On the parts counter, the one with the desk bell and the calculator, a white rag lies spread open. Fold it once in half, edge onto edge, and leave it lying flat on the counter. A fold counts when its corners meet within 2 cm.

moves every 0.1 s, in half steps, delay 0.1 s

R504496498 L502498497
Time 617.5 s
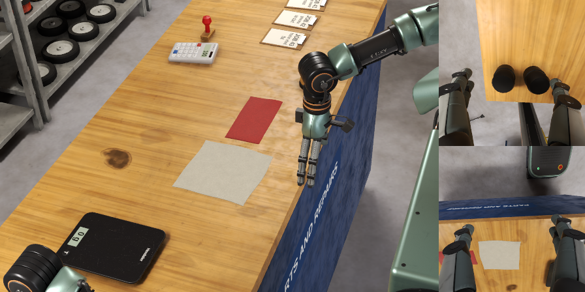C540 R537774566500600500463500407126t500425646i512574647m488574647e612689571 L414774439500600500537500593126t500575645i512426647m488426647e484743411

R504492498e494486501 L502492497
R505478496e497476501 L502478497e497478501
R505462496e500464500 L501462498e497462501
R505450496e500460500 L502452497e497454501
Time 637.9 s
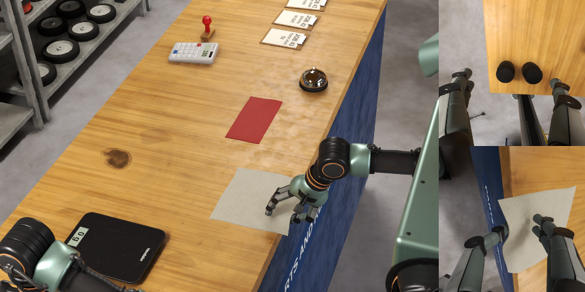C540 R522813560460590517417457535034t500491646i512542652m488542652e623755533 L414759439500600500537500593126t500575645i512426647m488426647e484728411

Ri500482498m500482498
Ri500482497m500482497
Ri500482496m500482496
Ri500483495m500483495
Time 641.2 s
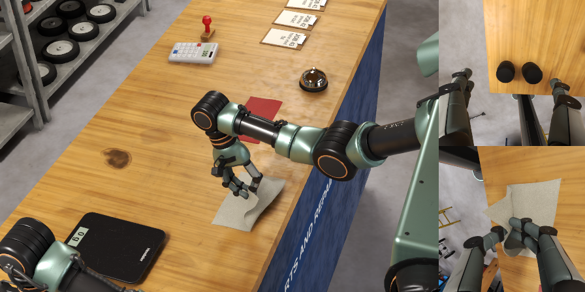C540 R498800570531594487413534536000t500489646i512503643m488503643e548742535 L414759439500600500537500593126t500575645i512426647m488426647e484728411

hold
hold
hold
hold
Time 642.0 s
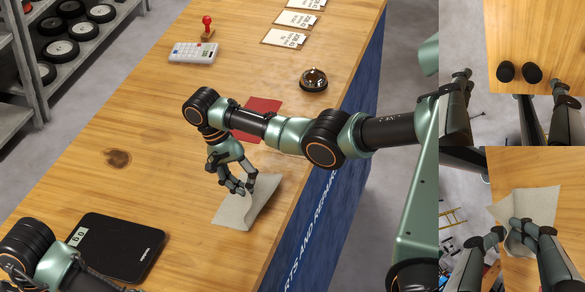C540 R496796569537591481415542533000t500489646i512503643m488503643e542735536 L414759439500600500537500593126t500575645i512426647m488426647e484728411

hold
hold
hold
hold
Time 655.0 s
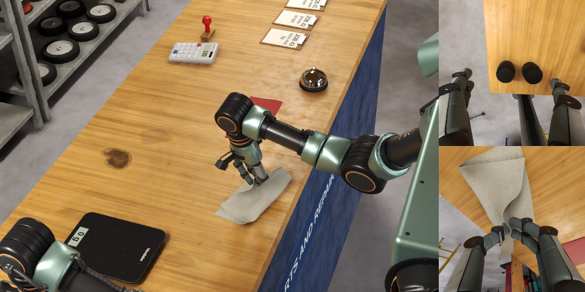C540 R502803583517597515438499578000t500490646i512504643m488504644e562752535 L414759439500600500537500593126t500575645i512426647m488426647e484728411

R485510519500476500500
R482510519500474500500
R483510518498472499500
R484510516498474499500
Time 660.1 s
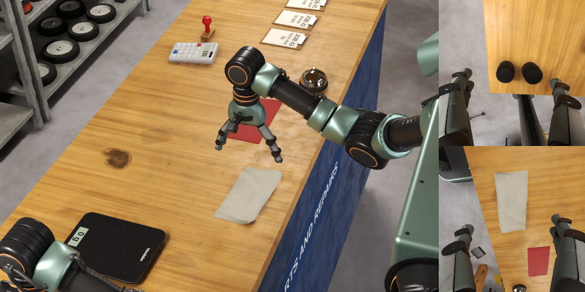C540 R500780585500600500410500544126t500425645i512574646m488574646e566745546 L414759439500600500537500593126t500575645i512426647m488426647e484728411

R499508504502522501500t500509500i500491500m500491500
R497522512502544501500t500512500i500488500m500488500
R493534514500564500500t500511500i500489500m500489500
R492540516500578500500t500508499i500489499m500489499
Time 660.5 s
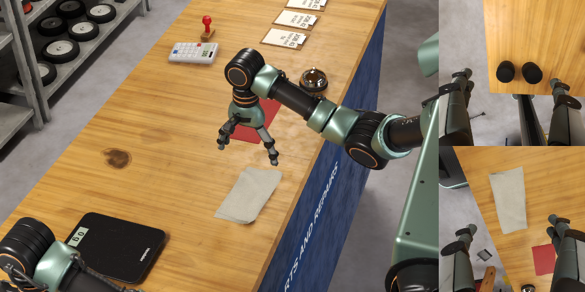C540 R499783586500600500418500557117t500433646i512566647m488566647e565745546 L414759439500600500537500593126t500575645i512426647m488426647e484728411

R490540515502582501500t500507500i500496500m500496500
R493540514503582499500t500506500i500496500m500496500
R496540509503582499500t500498500i500497500m500497500
R497542508502584501500t500506502i500489501m500489501
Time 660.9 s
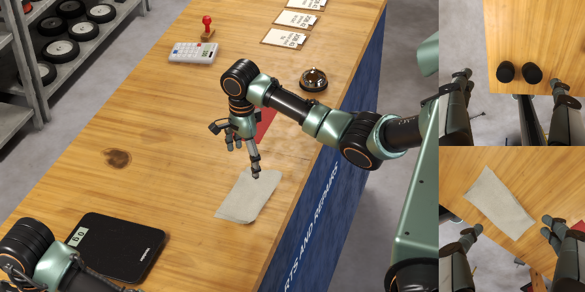C540 R497792590500600500466500594099t500442646i512558647m488558647e562745545 L414759439500600500537500593126t500575645i512426647m488426647e484728411

R497542505502584501500t500502500i500498500m500498500
R499538502502578501500t500507500i500495500m500495500
R500532500502568501500t500499498i500504499m500504499
R503524499500552500500
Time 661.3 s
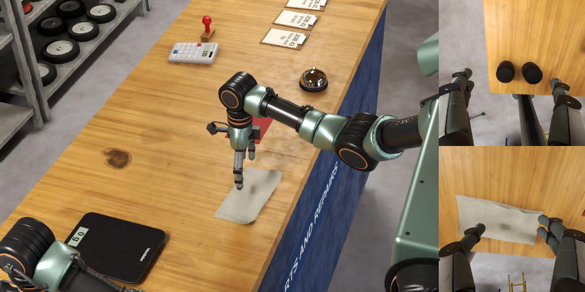C540 R496802592501600501527499596089t500446647i512552647m488552647e560744543 L414759439500600500537500593126t500575645i512426647m488426647e484728411

R501510498500528500500
Rt500499500
hold
hold
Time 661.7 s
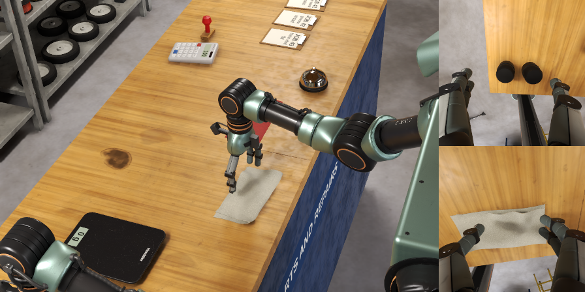C540 R495806592501600501550499587094t500444645i512555646m488555646e559744543 L414759439500600500537500593126t500575645i512426647m488426647e484728411

R504500498
R502504497
R502508497
R502508497
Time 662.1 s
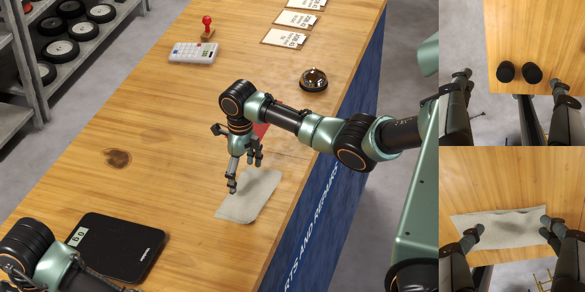C540 R496807592501600501550499587094t500444645i512555646m488555646e559744543 L414759439500600500537500593126t500575645i512426647m488426647e484728411

R502508497
R502508497
R502508497
R501506498
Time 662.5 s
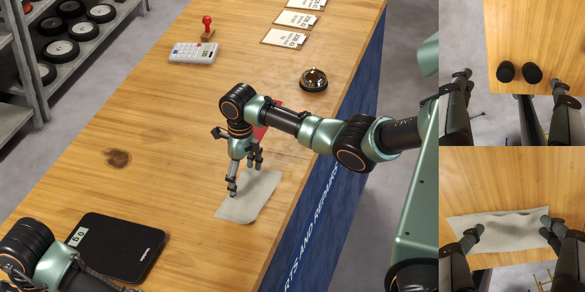C540 R496809592501600501549499587094t500444645i512555646m488555646e558744543 L414759439500600500537500593126t500575645i512426647m488426647e484728411

R501506498
R504508498
R504508498502500501500
R502508497
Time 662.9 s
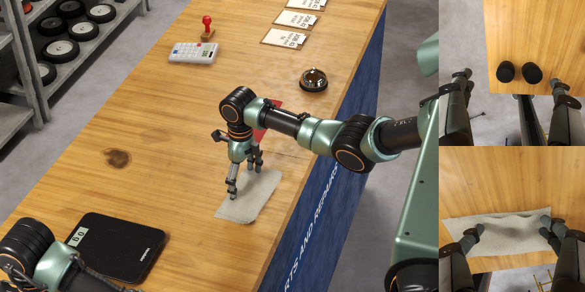C540 R496811592501600501549499587094t500444645i512555646m488555646e558744542 L414759439500600500537500593126t500575645i512426647m488426647e484728411

R502508497
R502496497
hold
hold
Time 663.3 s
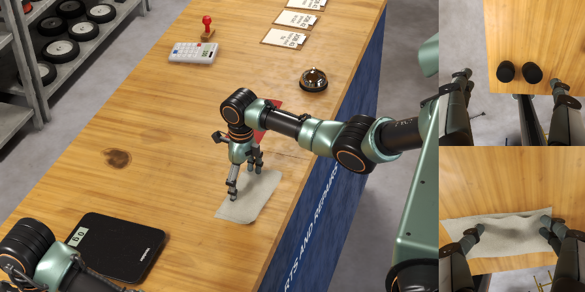C540 R496812592500600501549499587094t500444645i512555646m488555646e558745542 L414759439500600500537500593126t500575645i512426647m488426647e484728411

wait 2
R504498498
hold
R502498497t500491500i500508500m500508500
R501500496t500480499i500515501m500515501
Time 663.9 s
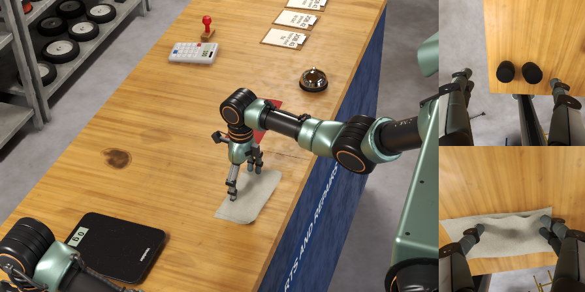C540 R496812592500600501549499587094t500444645i512555646m488555646e558745542 L414759439500600500537500593126t500575645i512426647m488426647e484728411

R498500492t500480499i500516501m500516501
R498500489t500489499i500511500m500511500
R498500489t500497500
R497498491t500501501
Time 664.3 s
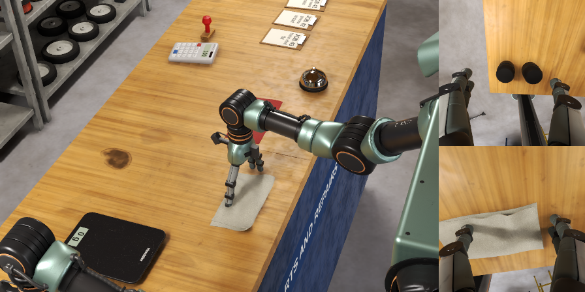C540 R495812591500600501549499587126t500423645i512573647m488573647e558745542 L414759439500600500537500593126t500575645i512426647m488426647e484728411

R497500491t500502501
R498500489t500503501
R500500490
R498500492
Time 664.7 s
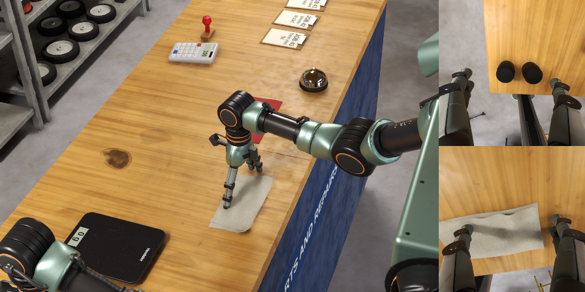C540 R494812589500600501549499587126t500425645i512574647m488574647e558745541 L414759439500600500537500593126t500575645i512426647m488426647e484728411

R498500492
hold
R502500494t500501501
hold
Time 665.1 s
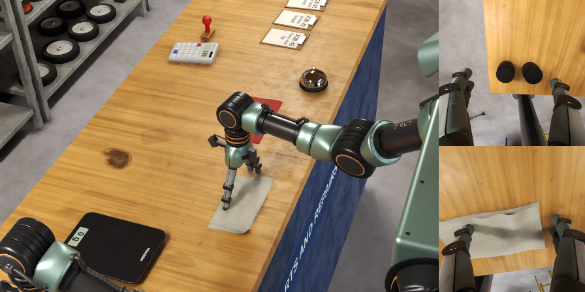C540 R493812588500600501550499587126t500426646i512574647m488574647e557746540 L414759439500600500537500593126t500575645i512426647m488426647e484728411

hold
Rt500502500i500499500m500499500
R501490498t500509500i500491500m500491500
R501480496501498498500t500511500i500488500m500488500
R496478492500494500500t500510500i500490500m500489500
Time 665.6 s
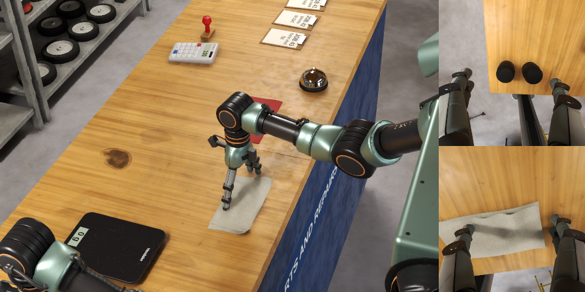C540 R493812588500600500550499587126t500428646i512571647m488571647e558746540 L414759439500600500537500593126t500575645i512426647m488426647e484728411

R493484486500492500500t500504501i500498501m500498501
R491490482500490500500t500497499i500499499m500499499
R489496480500490500500t500499499i500498499m500499499
R490502483500492500500t500502499i500498499m500498499
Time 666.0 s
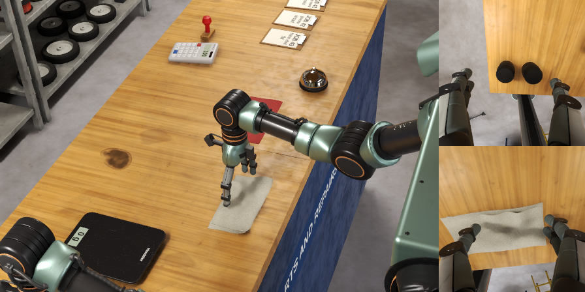C540 R492809585501600500544499590109t500436647i512563647m488562647e557746539 L414759439500600500537500593126t500575645i512426647m488426647e484728411

R490508486500492500500t500508501i500495501m500495501
R497508491t500517502i500488502m500488502
R502504497t500500499i500501500m500501500
Rt500495499i500504499m500504499
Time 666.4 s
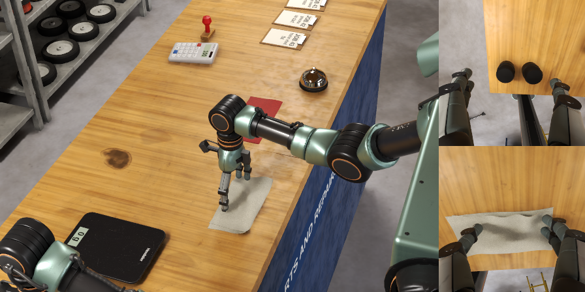C540 R489810583501600500539499592096t500443647i512556647m488556647e555746538 L414759439500600500537500593126t500575645i512426647m488426647e484728411

hold
hold
hold
R501500498
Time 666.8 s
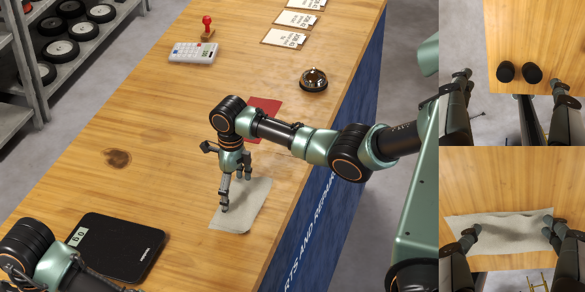C540 R490811583501600500540499592104t500439646i512560647m488560647e555746538 L414759439500600500537500593126t500575645i512426647m488426647e484728411

R501506498499500502500
R502510497
R504508498
R502508497
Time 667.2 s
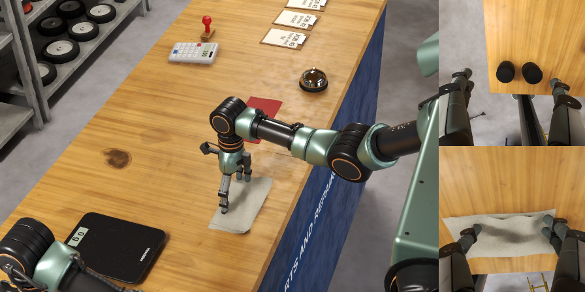C540 R489812583500600500540500592105t500439646i512560646m488560647e555746538 L414759439500600500537500593126t500575645i512426647m488426647e484728411

hold
R504506498
hold
R504504498t500500499
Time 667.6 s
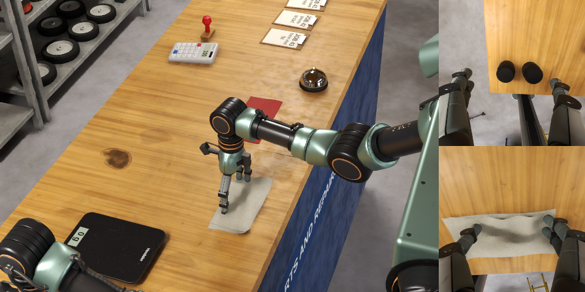C540 R489812583500600500540500592105t500439646i512560646m488560646e555746538 L414759438500600500537500593126t500575645i512426647m488426647e484728411

hold
hold
R503506495t500491500i500509500m500509500
R502506494t500486501i500514501m500513501
R501504491t500486500i500514500m500514500
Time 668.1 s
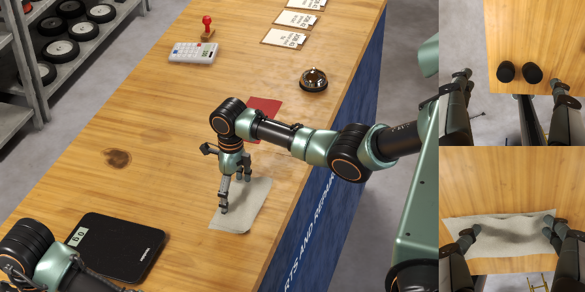C540 R489812583500600500540500592108t500437645i512562647m488562646e555746537 L414759438500600500537500593126t500575645i512426647m488426647e484728411

R501506488i500513498m500513498
R501506488
R501506491t500498499m500505498
R500504490t500500499i500499500m500501499
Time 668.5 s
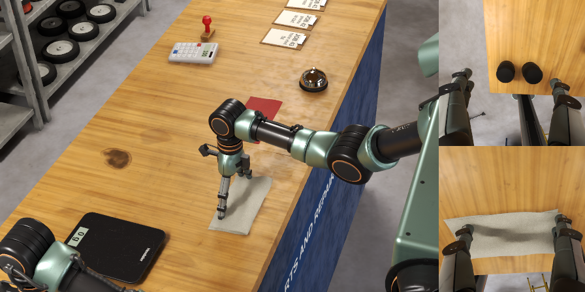C540 R489812581500600500540500592126t500424645i512581645m488579646e555747537 L414759439500600500537500593126t500575645i512426647m488426647e484728411

R501504488i500497501m500499500
R500504490i500497501m500498501
R501504491t500501500i500493501m500497501
Rt500501501i500492502m500496502
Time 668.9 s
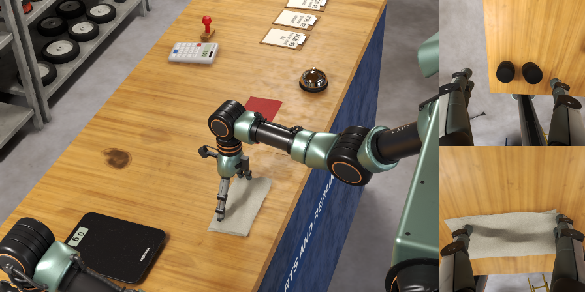C540 R488813580500600500540500592126t500424644i512579645m488580645e555747536 L414759439500600500537500593126t500575645i512426647m488426647e484728411

Ri500492501m500495501
Ri500494501m500495501
Rt500501501m500495501
R501506496m500496501
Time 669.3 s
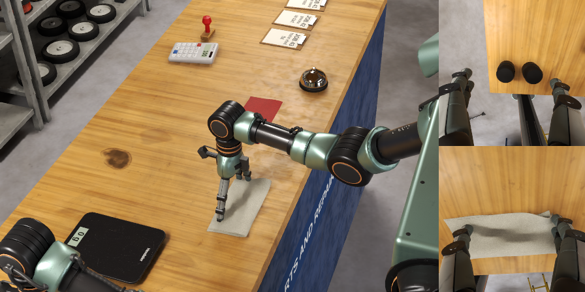C540 R488813580500600500540500592126t500424645i512572646m488576646e555747536 L414759439500600500537500593126t500575645i512426647m488426647e484728411

Rm500496501
Rt500502501i500499501m500496502
Ri500500501
hold
R505502496t500502501i500500501m500496502
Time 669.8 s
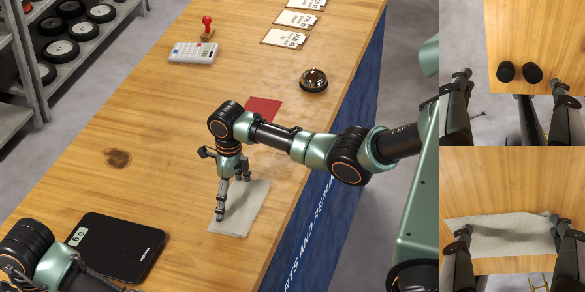C540 R488812580500600500540500592126t500424645i512572647m488575646e554747536 L414759438500600500537500593126t500575645i512426647m488426647e484728411

R505492496i500500501
R507474497t500502501i500501500
R508452496m500499501
R514434493t500500499m500502499
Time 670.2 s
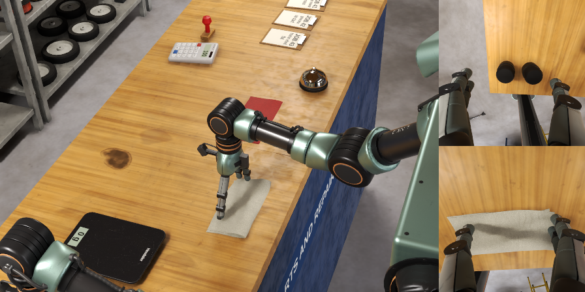C540 R488809580500600500540500592126t500426646i512573647m488571648e556748536 L414759439500600500537500593126t500575645i512426647m488426647e484728411

R522420489
R530414489t500499500i500501500m500502499
R535420485t500499500
R531438487
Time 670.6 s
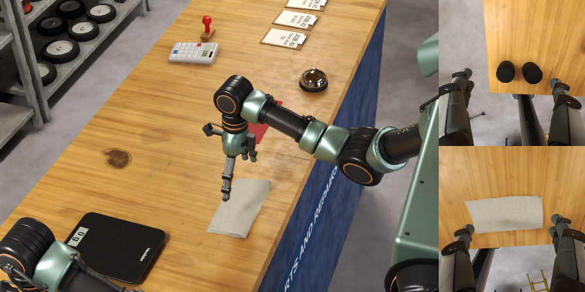C540 R493792578500600500540500592126t500425646i512574647m488573647e561749538 L414759439500600500537500593126t500575645i512426647m488426647e484728411

R517468492
hold
hold
hold
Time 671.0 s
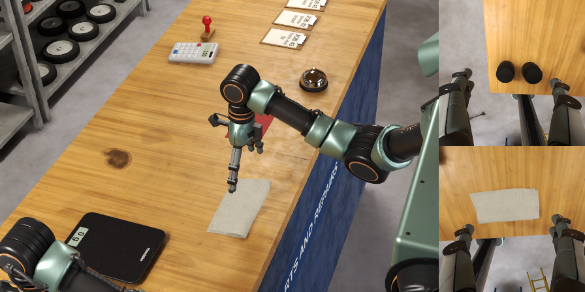C540 R496786576500600500540500592126t500425646i512574647m488574647e564750540 L414759439500600500537500593126t500575645i512426647m488426647e484728411

hold
hold
hold
hold
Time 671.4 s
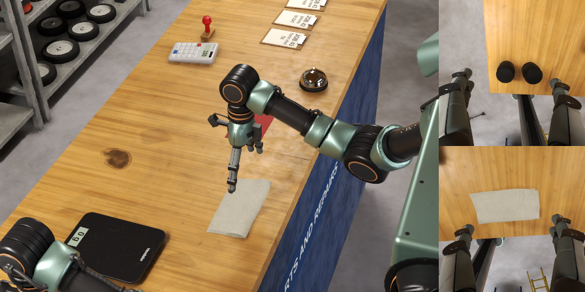C540 R496786576500600500540500592126t500425646i512574647m488574647e564750540 L414759439500600500537500593126t500575645i512426647m488426647e484728411

hold
hold
hold
hold
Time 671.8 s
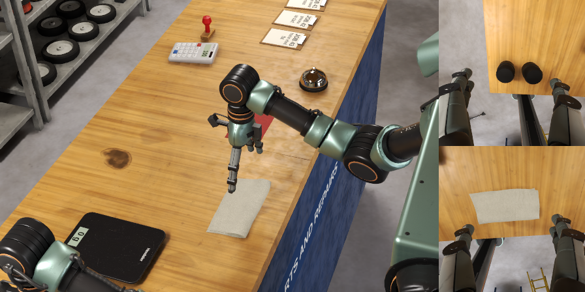C540 R496786576500600500540500592126t500425646i512574647m488574647e564750540 L414759439500600500537500593126t500575645i512426647m488426647e484728411

done
